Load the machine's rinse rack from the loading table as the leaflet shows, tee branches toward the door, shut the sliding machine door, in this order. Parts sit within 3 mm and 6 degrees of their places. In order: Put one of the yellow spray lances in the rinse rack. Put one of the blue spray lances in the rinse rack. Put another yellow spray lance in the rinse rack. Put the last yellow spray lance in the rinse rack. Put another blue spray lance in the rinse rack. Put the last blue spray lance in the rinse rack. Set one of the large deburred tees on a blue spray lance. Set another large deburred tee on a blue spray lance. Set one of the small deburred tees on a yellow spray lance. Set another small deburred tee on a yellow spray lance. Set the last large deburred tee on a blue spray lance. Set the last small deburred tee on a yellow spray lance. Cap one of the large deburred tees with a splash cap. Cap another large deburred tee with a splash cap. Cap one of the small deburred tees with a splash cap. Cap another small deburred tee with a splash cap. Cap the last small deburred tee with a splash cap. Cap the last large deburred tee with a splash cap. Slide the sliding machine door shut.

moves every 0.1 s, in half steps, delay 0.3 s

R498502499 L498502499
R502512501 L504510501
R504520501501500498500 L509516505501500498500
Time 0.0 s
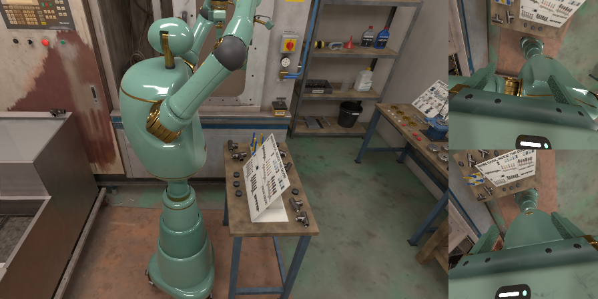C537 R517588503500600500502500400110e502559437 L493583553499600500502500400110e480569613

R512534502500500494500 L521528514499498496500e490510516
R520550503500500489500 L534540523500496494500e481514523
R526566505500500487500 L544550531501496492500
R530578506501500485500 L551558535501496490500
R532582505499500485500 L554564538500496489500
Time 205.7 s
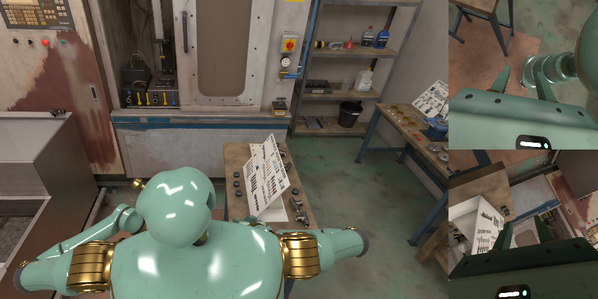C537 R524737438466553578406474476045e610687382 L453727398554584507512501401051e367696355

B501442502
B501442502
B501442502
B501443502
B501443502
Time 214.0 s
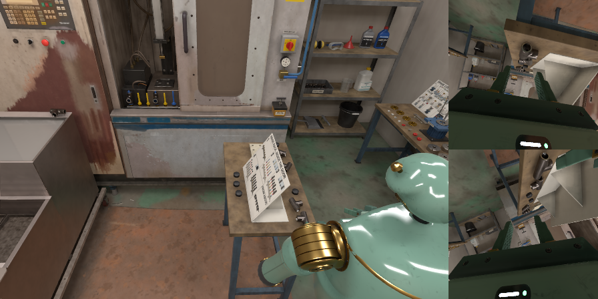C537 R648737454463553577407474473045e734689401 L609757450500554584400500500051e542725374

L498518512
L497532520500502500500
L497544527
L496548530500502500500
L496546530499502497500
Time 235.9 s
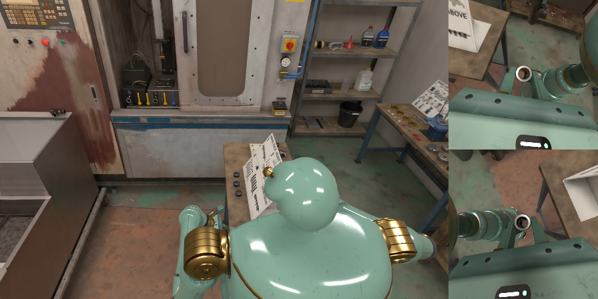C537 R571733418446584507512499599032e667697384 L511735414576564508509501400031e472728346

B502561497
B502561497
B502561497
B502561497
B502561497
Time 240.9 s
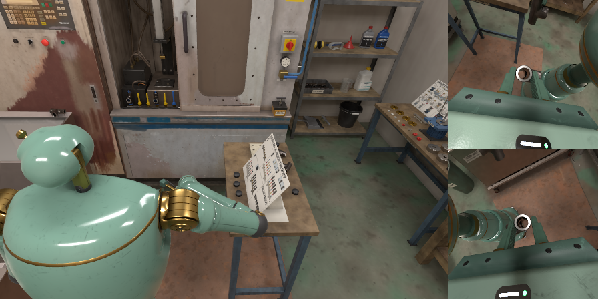C537 R438733444446584510517499599032e530697405 L378735443576564504504501400031e333728376

B532504500
B532504500
B532504500
B532504500
B533504500
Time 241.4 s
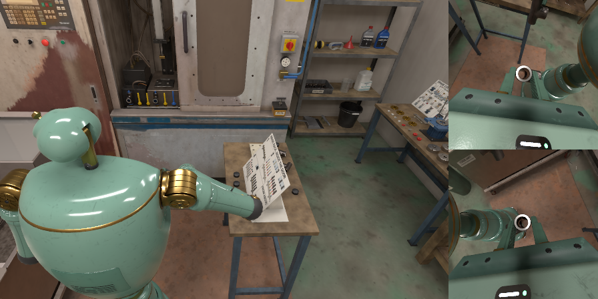C537 R435734462446584509517500599032e528696419 L375735460577564504504500400031e330728389

B534504499
B535504499
B535504500
B536505500
B537505500
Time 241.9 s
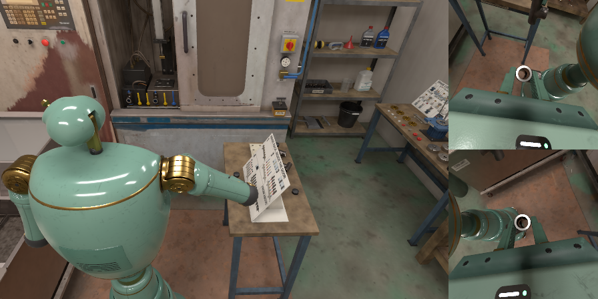C537 R433733479446584509517500599032e525696436 L372735477577564504504501400031e327728407

B537505500
B538505500
B539505500
B539505500
B539505500
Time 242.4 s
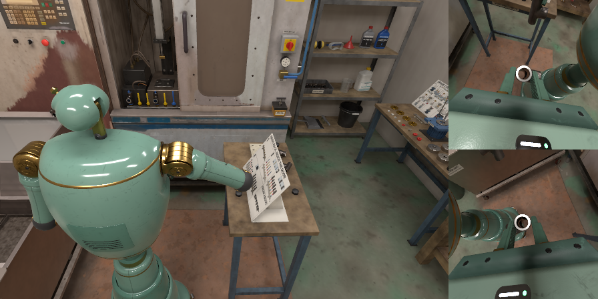C537 R429733498446584510517500599032e522696456 L369735497577564504504501400031e324728426

B539505500
B540505499
B540505499
B540505500
B540505500
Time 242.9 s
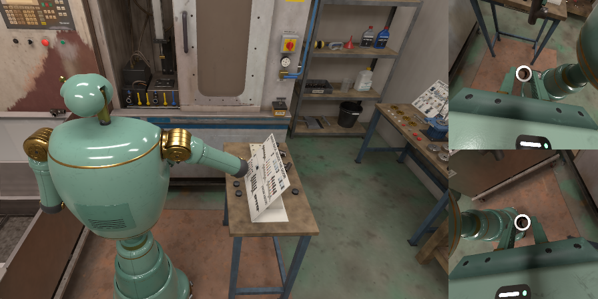C537 R426733519446584510517500599032e519696476 L365735518577564504504501400031e320728447

B541505500
B541505500
B541505500
B541505500
B541505500
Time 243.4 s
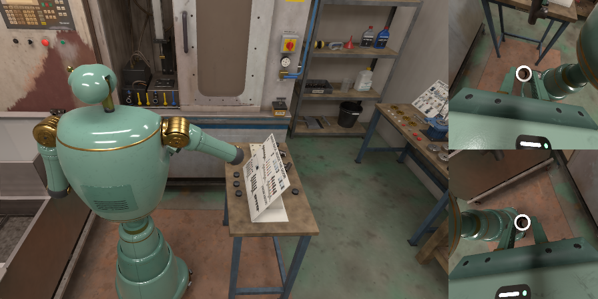C537 R423733541446584510517500599032e515696498 L362735539577564504504501400031e317728469

B541505499
B540505499
B540505500
B540505500
B540505500
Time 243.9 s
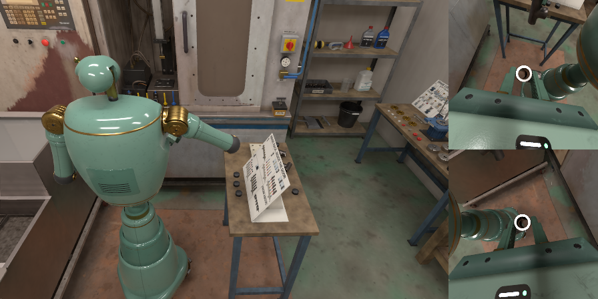C537 R419733563446584510517500598032e512696520 L359735561577564504504501400031e313728491

B540505500
B539505500
B538505500
B538505500
B538505499
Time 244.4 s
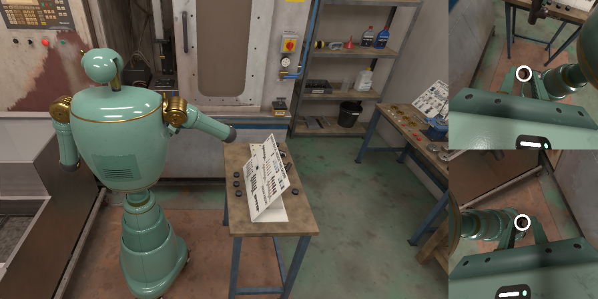C537 R416733584446584510517500598032e508696541 L355735583577564504504501400031e310728512

B537504499
B537504500
B536505500
B535505500
B535504500
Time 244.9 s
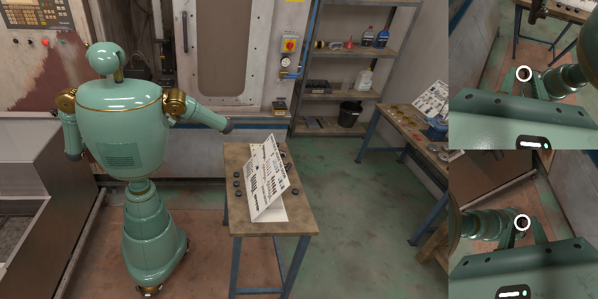C537 R413733602447584510517500598032e505696561 L352735601577564503504501400031e307728533

B534504500
B533504500
B532504500
B532504500
B531504500
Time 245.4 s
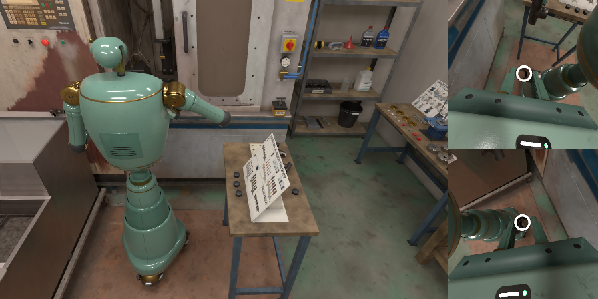C537 R410733623446584510517500598032e502696580 L349735622577564503504501400031e304728552

B530504500
B529504499
B528503499
B527503500
B526503500
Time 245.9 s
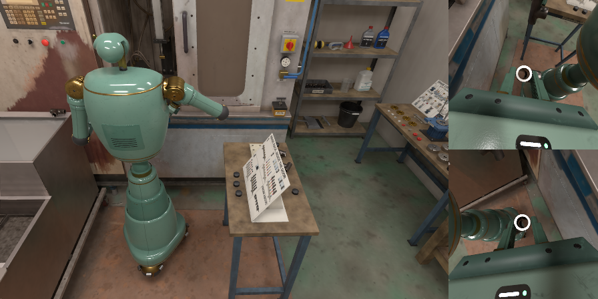C537 R407733639446584510517500598032e499696597 L346735638577564503504501400031e301728568

B525503500
B524503500
B522503500
B521503500
B520503500
